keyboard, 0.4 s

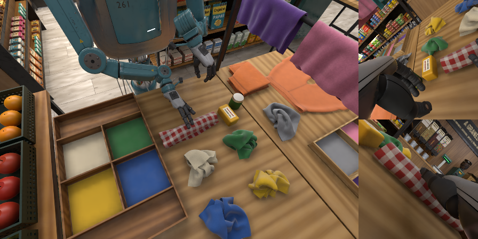R 36 639 406, 19 88 -43, 38 -47 -80, 30, tips 55 104 74, 27 144 97, 5 154 102. L 123 496 536, 7 100 -5, -79 9 60, 22, tips 15 -28 124, 21 -65 125, 4 -65 126. Base. Camera 1379, 3 85 53, 100 -4 0

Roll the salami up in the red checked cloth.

R> f4 x1
